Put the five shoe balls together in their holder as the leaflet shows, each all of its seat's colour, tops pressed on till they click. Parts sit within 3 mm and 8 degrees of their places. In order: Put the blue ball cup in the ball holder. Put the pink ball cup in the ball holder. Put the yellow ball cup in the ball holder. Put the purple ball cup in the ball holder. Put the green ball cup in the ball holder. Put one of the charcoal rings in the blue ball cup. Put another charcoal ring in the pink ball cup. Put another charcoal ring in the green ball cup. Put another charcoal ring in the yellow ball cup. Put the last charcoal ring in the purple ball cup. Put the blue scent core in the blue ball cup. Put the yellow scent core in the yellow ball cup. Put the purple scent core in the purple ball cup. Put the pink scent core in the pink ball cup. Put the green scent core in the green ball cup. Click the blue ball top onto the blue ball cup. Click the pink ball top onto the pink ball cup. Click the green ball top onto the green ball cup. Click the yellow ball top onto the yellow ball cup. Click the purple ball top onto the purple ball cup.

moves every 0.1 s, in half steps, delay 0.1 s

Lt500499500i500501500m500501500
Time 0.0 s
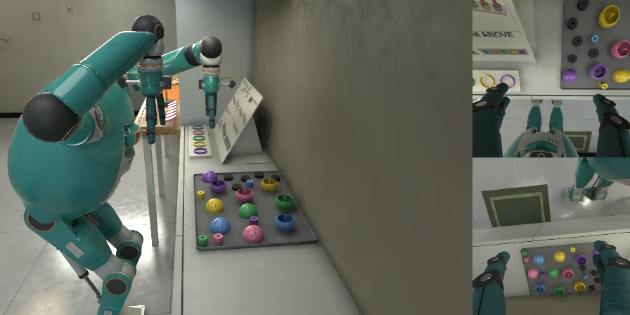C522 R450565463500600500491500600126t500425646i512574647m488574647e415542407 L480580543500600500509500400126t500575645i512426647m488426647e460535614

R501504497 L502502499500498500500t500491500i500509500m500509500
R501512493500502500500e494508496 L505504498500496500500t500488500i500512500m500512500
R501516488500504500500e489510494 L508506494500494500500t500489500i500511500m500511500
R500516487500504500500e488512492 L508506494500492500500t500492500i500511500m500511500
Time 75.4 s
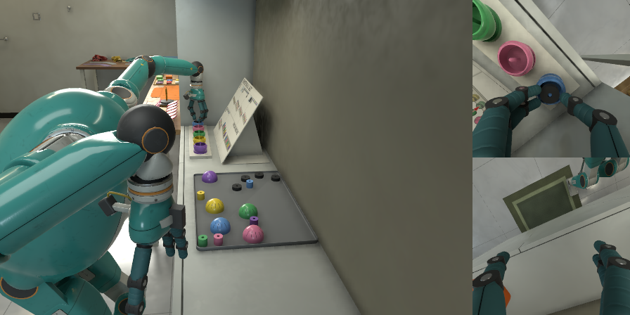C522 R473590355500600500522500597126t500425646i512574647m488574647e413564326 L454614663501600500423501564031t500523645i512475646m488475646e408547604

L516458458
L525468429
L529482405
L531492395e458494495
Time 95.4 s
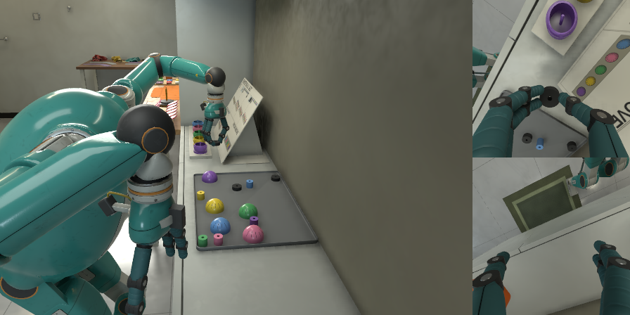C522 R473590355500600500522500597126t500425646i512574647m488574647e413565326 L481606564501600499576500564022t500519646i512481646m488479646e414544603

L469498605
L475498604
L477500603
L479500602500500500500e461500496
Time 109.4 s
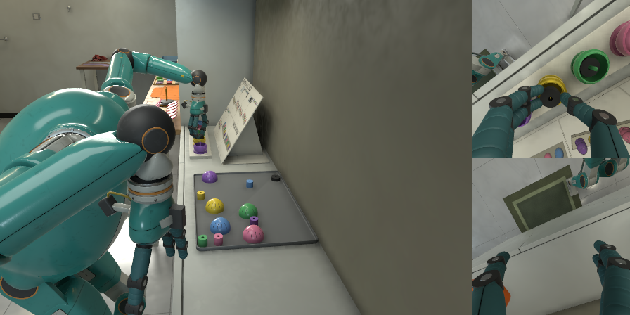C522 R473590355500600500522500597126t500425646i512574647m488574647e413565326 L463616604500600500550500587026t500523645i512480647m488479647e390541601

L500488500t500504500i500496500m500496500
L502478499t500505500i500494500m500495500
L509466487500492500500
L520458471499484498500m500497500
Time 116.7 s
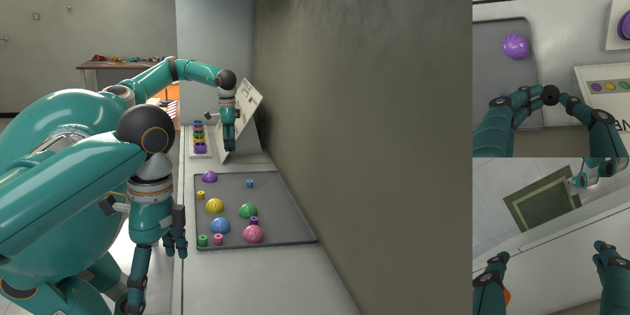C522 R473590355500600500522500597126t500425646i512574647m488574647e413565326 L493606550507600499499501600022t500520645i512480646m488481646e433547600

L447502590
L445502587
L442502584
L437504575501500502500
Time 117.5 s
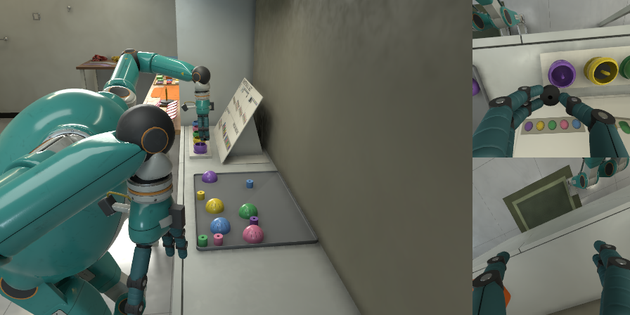C522 R473590355500600500522500597126t500425646i512574647m488574647e413565326 L470610580506600499500501600022t500520645i512480646m488481646e396541602

L497504503
hold
L500500500
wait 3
L493502508
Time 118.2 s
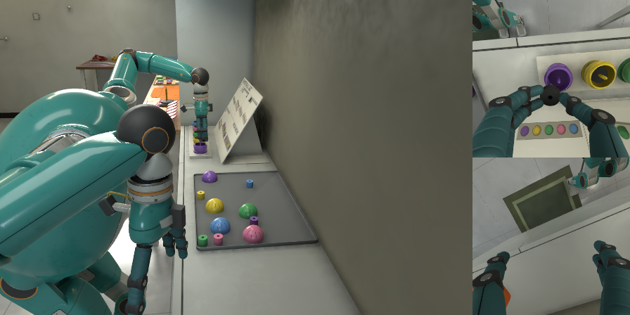C522 R473590355500600500522500597126t500425646i512574647m488574647e413565326 L470610580505600499499501600022t500520645i512480646m488481646e396541602

L485502516
L482504517
L484508514
L491510509
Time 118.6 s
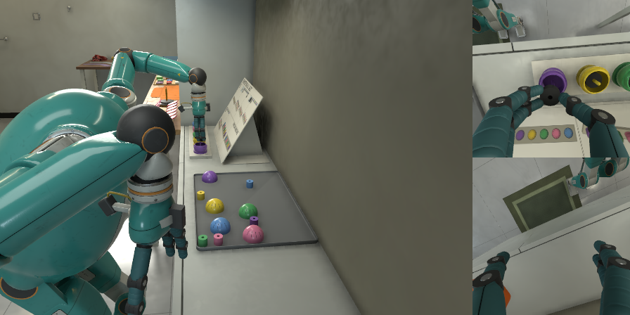C522 R473590355500600500522500597126t500425646i512574647m488574647e413565326 L466611584506600499500501600022t500520645i512480646m488481646e392540601

L495510504
L499512503
L499512503
L498514501
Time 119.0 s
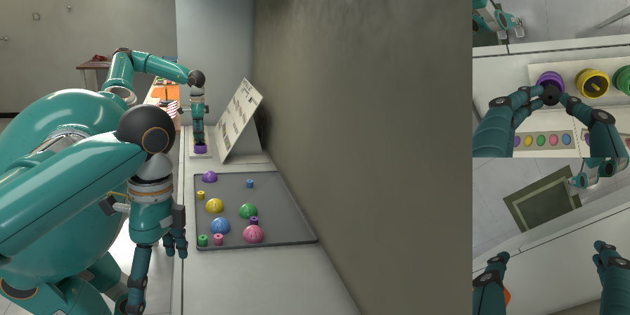C522 R473590355500600500522500597126t500425646i512574647m488574647e413565326 L466614584505600499499501600022t500520645i512480646m488481646e391540601

L497516499
hold
hold
hold
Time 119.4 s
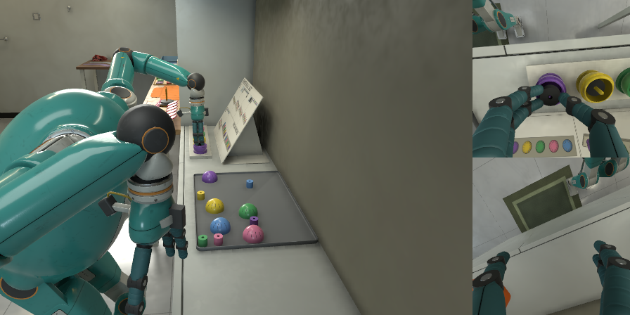C522 R473590355500600500522500597126t500425646i512574647m488574647e413565326 L465616584505600499500501600022t500520645i512480646m488481646e392540601

Lt500496499i500504499m500504499
Lt500499500i500501500m500501500
Lt500501500i500498500m500498500
L501498502t500503500i500497500m500497500
L501488502t500504500i500496500m500496500
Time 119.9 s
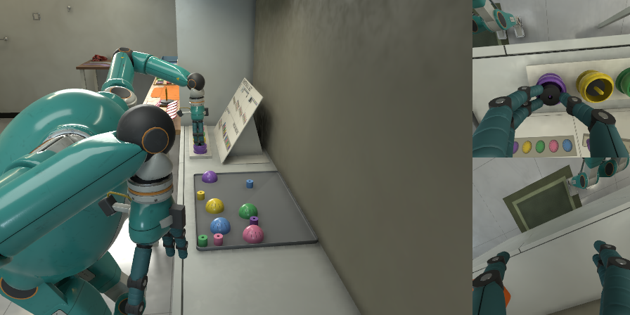C522 R473590355500600500522500597126t500425646i512574647m488574647e413565326 L465616584505600499499501600025t500521646i512479647m488480647e391540601

L503478497t500507500i500493500m500493500
L511464482500502500500i500495500
L524454465498504501500m500496500
L543464441499506503500
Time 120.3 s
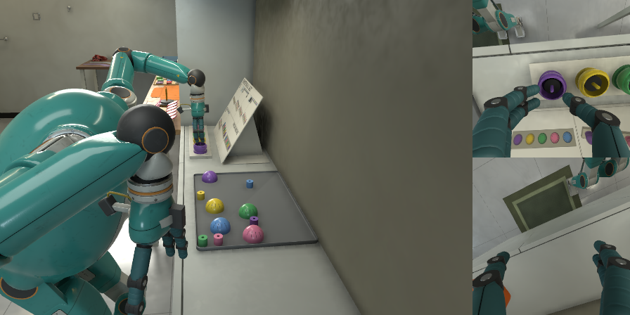C522 R473590355500600500522500597126t500425646i512574647m488574647e413565326 L467609582505600499500501600038t500528646i512473647m488473647e394540601

L559480418501508502500
L563490407501510502500
L558496405501510502500e613514497
L559498409501510502500e615512487
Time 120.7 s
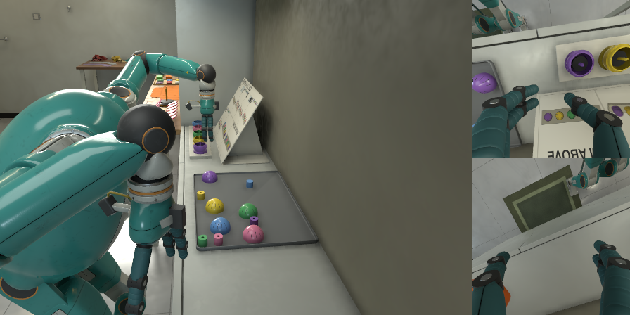C522 R473590355500600500522500597126t500425646i512574647m488574647e413565326 L480605564504600499507501600039t500529646i512472647m488473647e417544603

L563498416501510502500e613512477
L563506416499508503500
L563504412498508501500
L562504410500510500500
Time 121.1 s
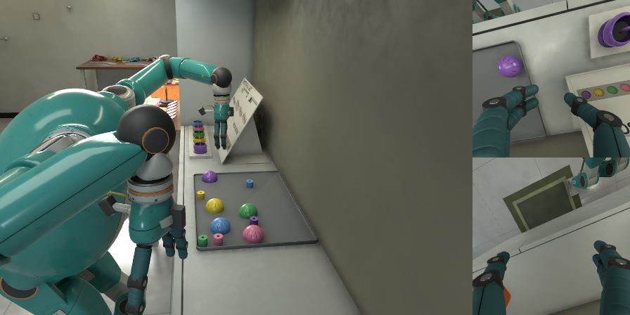C522 R473590355500600500522500597126t500425646i512574647m488574647e413565326 L493605544502600499514500599039t500529646i512472647m488473647e442548596

L563502407500510500500
L561502408501510502500
L559506412501510502500
L550524422500508500500
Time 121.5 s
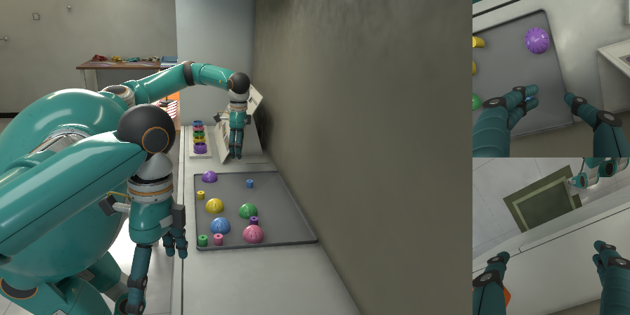C522 R473590355500600500522500597126t500425646i512574647m488574647e413565326 L507606524500600500522500598039t500529646i512472647m488473647e463551581

L539542436500506500500e550518446
L524548461
L510542482499502498500
L502526495
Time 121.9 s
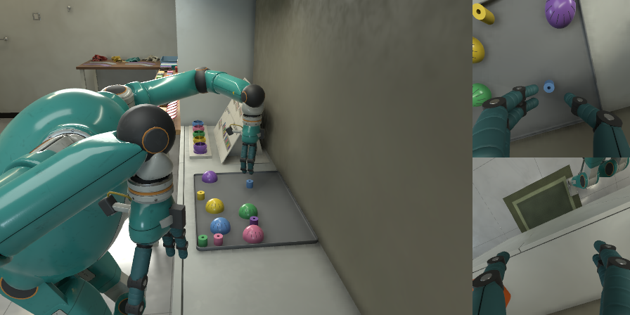C522 R473590355500600500522500597126t500425646i512574647m488574647e413565326 L514615512499600500525500597039t500529646i512472647m488473647e471555573

L500508500
hold
hold
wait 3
L500520500t500498500i500501500m500501500
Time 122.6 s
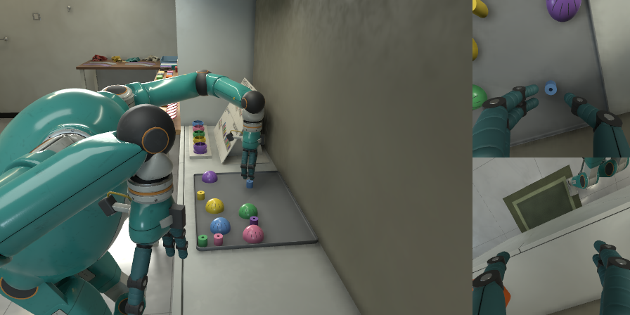C522 R473590355500600500522500597126t500425646i512574647m488574647e413565326 L515617512500600500526500597039t500529646i512472647m488473647e471556573

L501538502t500495499i500504499m500504499
L501538502t500498500i500501500m500501500
L500528500t500495499i500504499m500504499
L500516500t500499500i500502500m500502500
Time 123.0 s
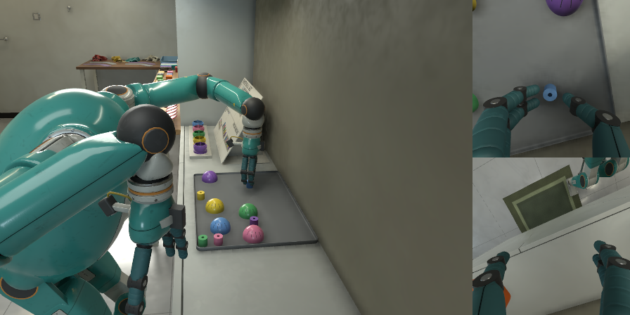C522 R473590355500600500522500597126t500425646i512574647m488574647e413565326 L515624512500600500526500597034t500526645i512474646m488475646e472559573

Lt500497500
Lt500501500
hold
Lt500497500i500503500m500503500
L500500500i500504500m500504500
L500502500t500496500m500504500
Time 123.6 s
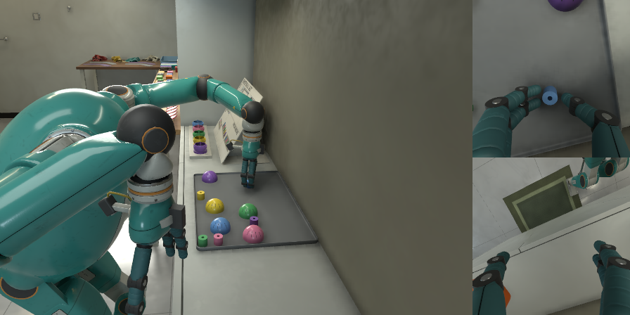C522 R473590355500600500522500597126t500425646i512574647m488574647e413565326 L515625512500600500526500597028t500523645i512477646m488478646e472560573

Lt500496500i500504500m500504500
L500502500t500496500i500504500m500504500
Lt500496500i500504500m500504500
L500502500t500496500i500504500m500504500
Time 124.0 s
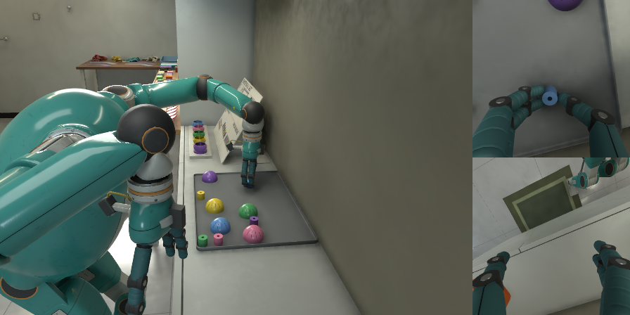C522 R473590355500600500522500597126t500425646i512574647m488574647e413565326 L515625512500600500526500597019t500518645i512482646m488482646e472560573

Lt500496500i500504500m500504500
L500502500t500501500i500499500m500504500
Lt500499500i500501500m500501500
L500498500t500496498i500503499m500502499
L501486502t500491497i500506498m500504498
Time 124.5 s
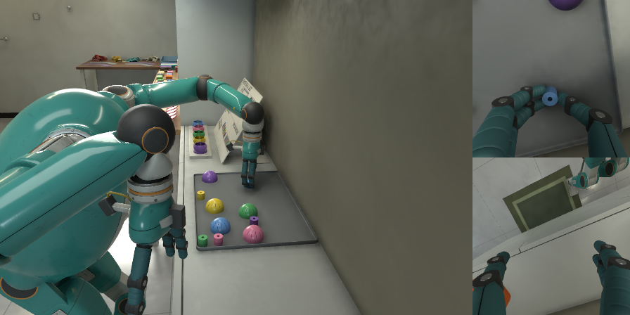C522 R473590355500600500522500597126t500425646i512574647m488574647e413565326 L515625512500600500526500597015t500517645i512484646m488485647e472560573

L501472502t500493497i500505498
L501460502t500494498
L500460500
L500474500
